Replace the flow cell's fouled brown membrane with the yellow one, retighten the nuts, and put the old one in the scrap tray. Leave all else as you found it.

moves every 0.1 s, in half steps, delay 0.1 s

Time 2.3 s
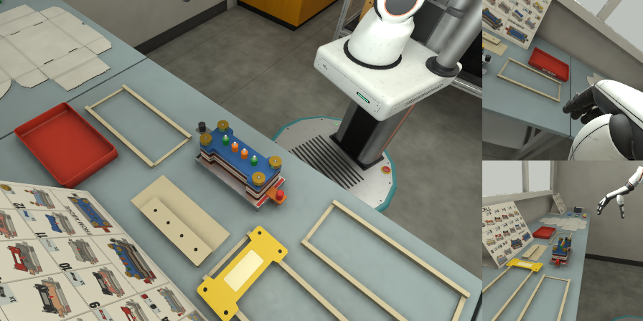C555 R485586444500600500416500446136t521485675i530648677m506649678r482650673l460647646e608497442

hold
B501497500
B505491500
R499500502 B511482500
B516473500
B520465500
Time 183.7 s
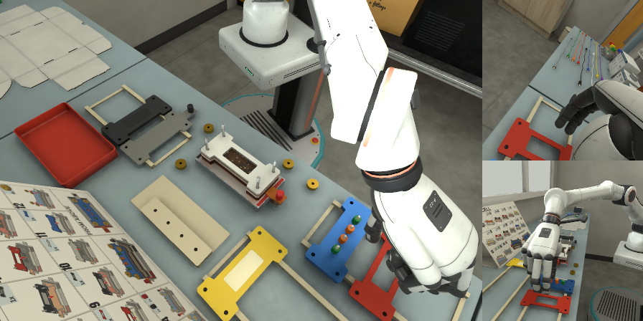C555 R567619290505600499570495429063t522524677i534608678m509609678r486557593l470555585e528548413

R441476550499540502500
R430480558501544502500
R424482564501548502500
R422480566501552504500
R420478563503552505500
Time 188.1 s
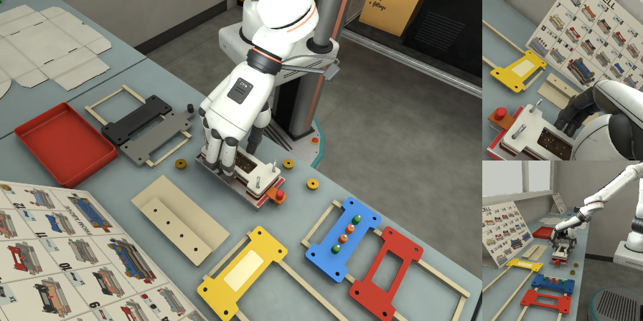C555 R503627341498600498434497425049t521530677i534601678m509601678r486557590l470555582e522513461

R499494502r500500496
R499494502r500501496l500501497
R499494502r500501496l500501497
R499494502
Rm500495499r499501496l500501497
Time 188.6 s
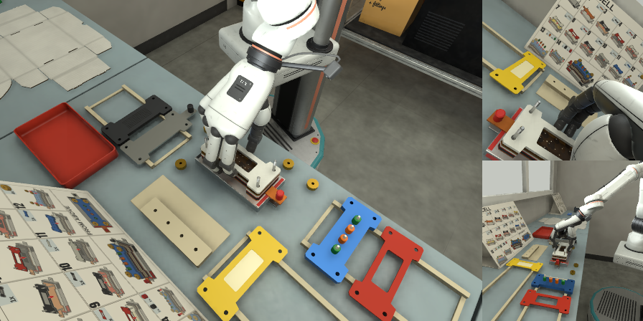C555 R502625341498600498434497425049t521530677i534600678m509600678r486558584l470557576e522513461

R501496502
hold
Rr500502499l500501498
R499496502
R499486502
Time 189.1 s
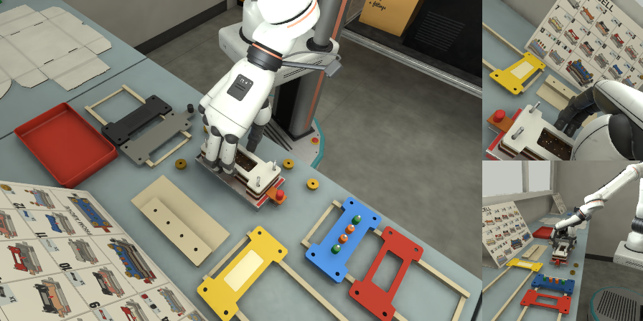C555 R503625341498600498434497425049t521530676i534600678m509601678r486559580l469559573e522513462

R499472502m499494498r499502499
R499462502
R499458504
R499456502
R497458503500502500500
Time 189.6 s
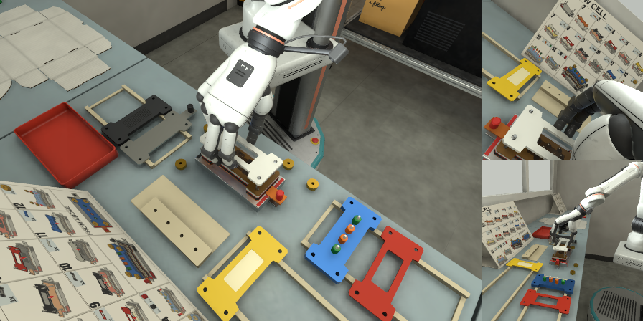C555 R502617341498600498434497425049t521530676i534600678m509601678r485561579l469559572e522512465

R484460512500510500500
R464460525500520500500
R435474542500534500500
R412488557502548501500
R397500567502558501500
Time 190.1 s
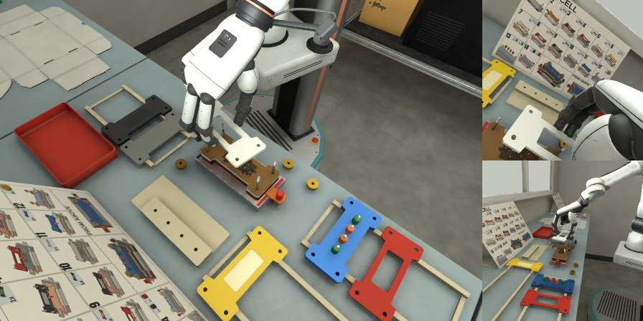C555 R492608348498600498420497440049t521530676i534600678m509600678r485561579l469559572e522511470

R394506570501560502500
R391516572501560502500
R392524570501560502500
R394532568503560503500
R397536567503560503500
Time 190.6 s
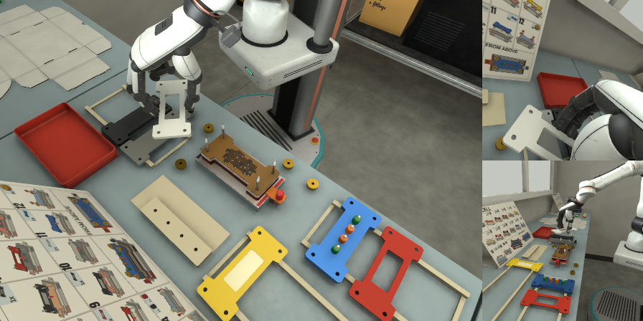C555 R463612366498600498400498492049t521530676i534600678m509600678r485561579l469559572e519511470

R395536567501560502500
R392538570501560502500
R394536568503558503500t500512498m500495499
R399538568503556503500
R414540555503548503500
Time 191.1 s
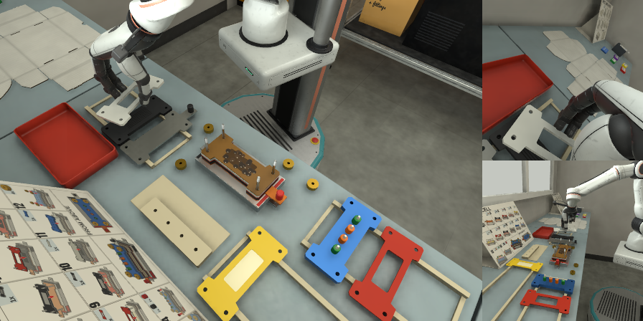C555 R434622384498600500411498546049t521530676i534600678m509601678r485561579l469559572e510515459

R434542544503536503500
R462540525501520504500
R486536513501508504500
R498532506
R499526502
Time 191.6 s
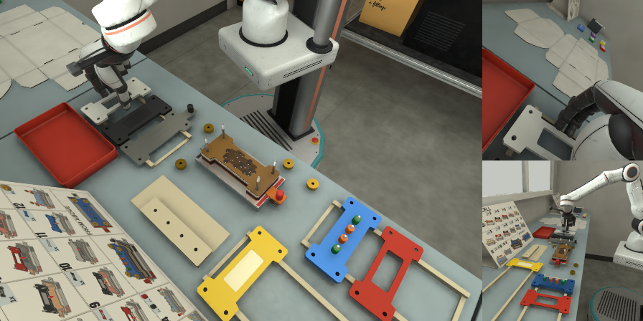C555 R422633392497600502425497566049t521530676i534600678m509601678r485561579l469559572e500520451

R501514502500500500500
R501502502
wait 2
Rt500506499i500497499m500497499
Rt500499500i500499500m500499500
Ri500501500m500501500
Rt500499500i500502500m500502500
Rt500498500i500503500m500503500
Rt500497500i500503500m500503500
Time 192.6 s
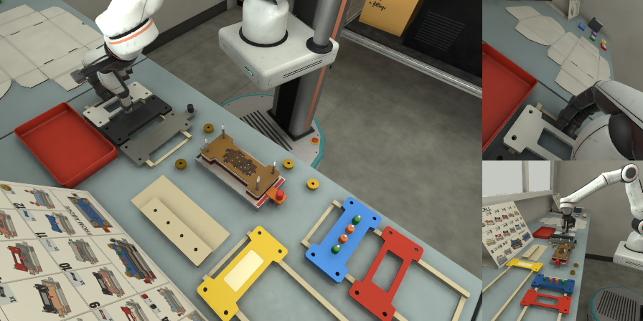C555 R422636392497600502425496566053t521528676i534602678m509603678r485561579l469559572e499521449

hold
Rt500499500i500503500m500503500r500497504l501498505
R499496502t501501500i500502500m500502500r501496505l500498504
Rr500498509l501497508
R501492502r500499505l501499505
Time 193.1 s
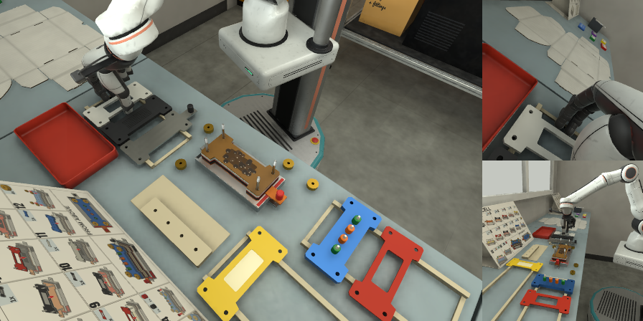C555 R422636392497600502425496566059t521526676i534606678m509607678r486558584l469557576e499521449

R501484502r500500504
R499480502r500500503l501500502
R499480502r500500503l500500502
R501484502r500500503l500500502
R501492502r500500503l500500503
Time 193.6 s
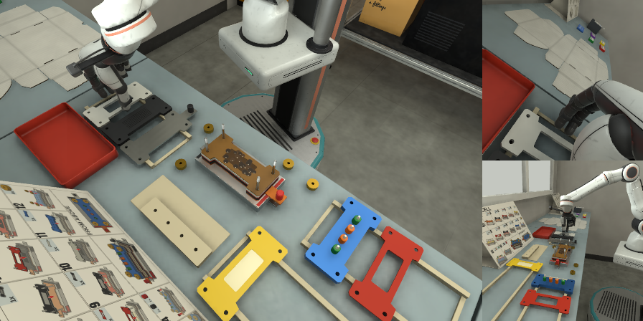C555 R422632392497600502425496566059t521527676i534606678m509607678r486558591l469556582e500520450

hold
hold
hold
R504486499500498500500t500502500i500497500m500496499
R514472494500492500500t500505500i500495500m500494499
R537460479500480500500i500495500
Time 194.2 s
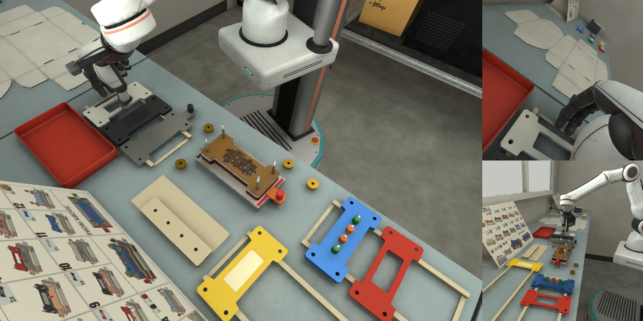C555 R422631391497600502424496565058t521527676i534606678m509606678r486558593l469556584e500520451

R564458464500466500500t500504500i500496500m500497500
R585460449500456500500m500499500l501500500
R596466443500450500500t500501500i500499500
R602466439498446499500t500501500i500499500m500499500
R602466439499444498500t500505499i500497499m500497499r500500498l500500498
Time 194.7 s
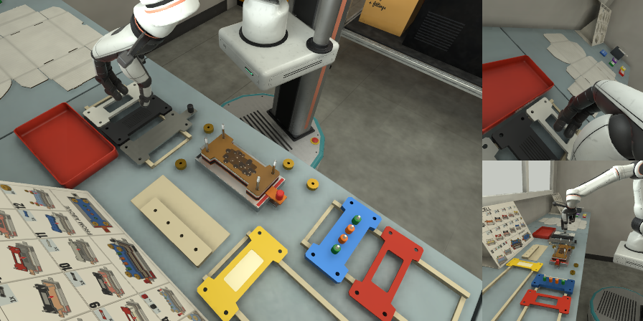C555 R441621380496600502407495536047t522532676i534600678m509601678r486558593l470556584e511515459

R602464437499444498500t500501500i500501500m500500501r500499500l500499500
R600466438499444498500i500501500
R600466436499444498500m500501501l500500501
R603468435499444498500
R602474437499444498500t500499500
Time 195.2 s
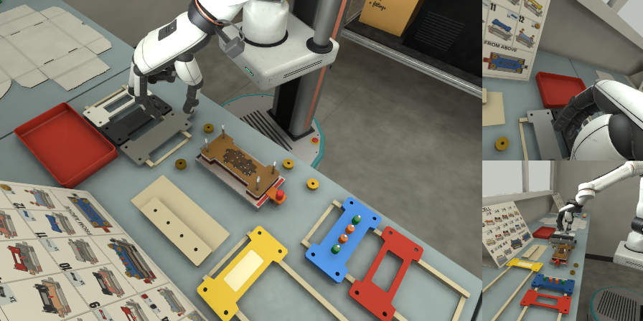C555 R469612362495600500402495483045t521534676i534600678m509600678r486557593l470555584e519511468

R602482437497442495500
R602490437497442495500
R595498439499448498500
R576512450497458497500
R555524465497468497500
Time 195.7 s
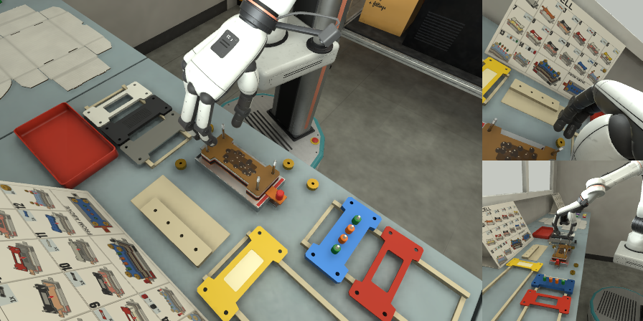C555 R497608344496600499424496436046t521533676i534600678m509600678r486557593l469556584e522511468

R529534485497484497500
R509536496497494497500
R500538500
R498538501
R497536503
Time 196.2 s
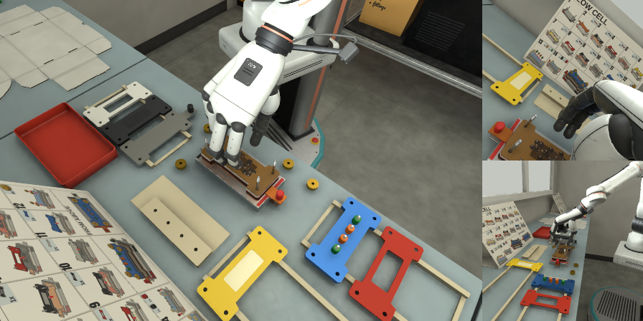C555 R505617339497600497435496424046t521533676i534600678m509600678r486557593l469556584e523512464

R497526503
R499514504
hold
R499498502
hold
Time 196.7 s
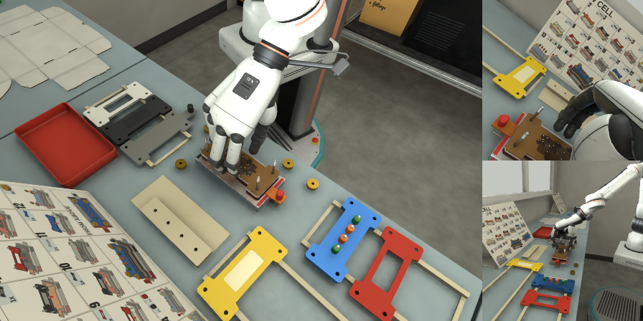C555 R505623339497600497435496424046t521533676i534600678m509600678r486557593l469556584e523513461

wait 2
R499504502
R499510502
R499512502
R499510502
hold
R499500502
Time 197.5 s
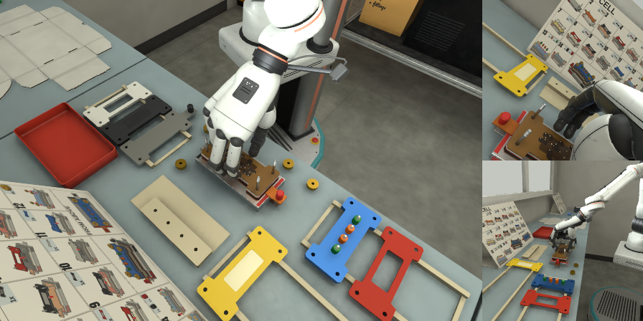C555 R504626339497600497434496425046t521533676i534600678m509600678r486557593l469556584e523513460

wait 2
Rt500505500i500495500m500494499
Rt500499500i500490500
Rt500499500i500495500m500495500
Ri500495500m500501500
Rt500504500i499500500m500499500
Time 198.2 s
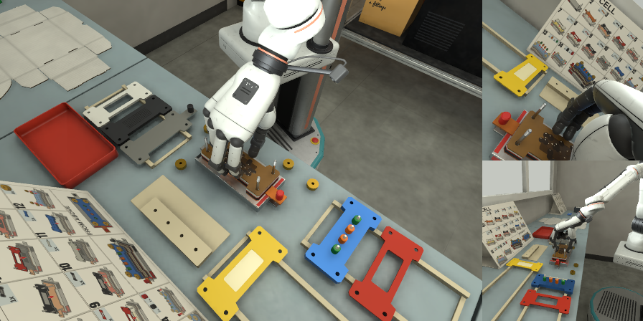C555 R504626339497600497435496424040t521533676i534593678m509596678r486557593l469556584e523513460

Rt501508499i499498499m500497499r500501497l501500498
Rr500500496l501501496
Rt500507499i500497499m500496499r500500496
Rt500506499r500500496l501501496
R499498502t500506499i500496499m500495498r500500496l500501497
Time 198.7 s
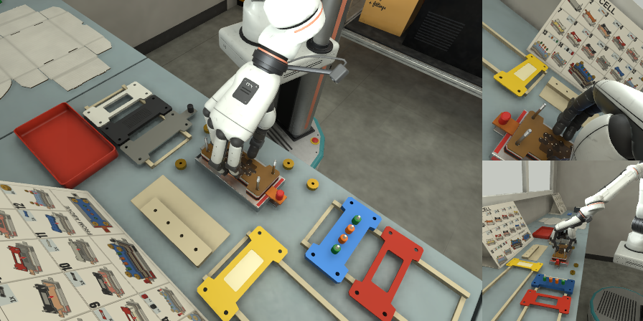C555 R504626339497600497435496425035t522538676i533593678m509596678r486557589l470557581e523513460

R499498502500502500500t501506499r500501496l500501497
R499494502t501506499i499495499r500501496l500501497
R499490502500500500500
R499488504r500501496l500501497
R501484504
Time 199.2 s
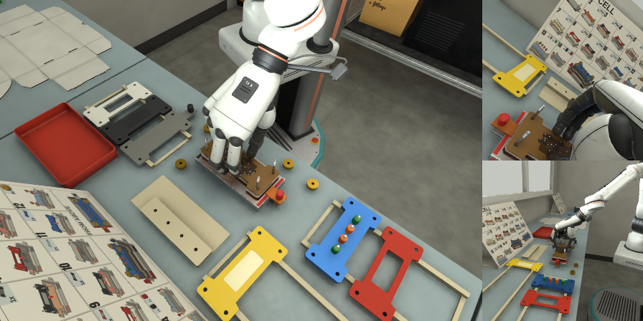C555 R504625339497600497434496425033t521540676i533592678m509595678r486558584l470558576e523513460

R501482502i500496499r499501497l500501497
R501478502r499502498
R501474502
R501470502m499495498r500502499
R499470502
